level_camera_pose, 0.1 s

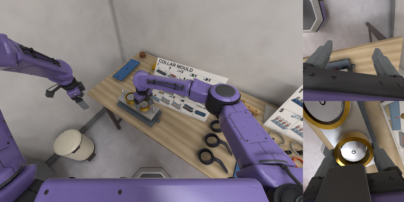R -46 602 400, 0 100 0, 77 0 64, 82. L -380 533 377, 0 100 1, -52 0 85, 92. Base. Head 0 55. Camera 1514, 0 82 57, 100 0 0
R488650350500600500577500564082 L405633344500600501448500585092 B500500500 E500500

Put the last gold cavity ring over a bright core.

R489652350500600500577500564071
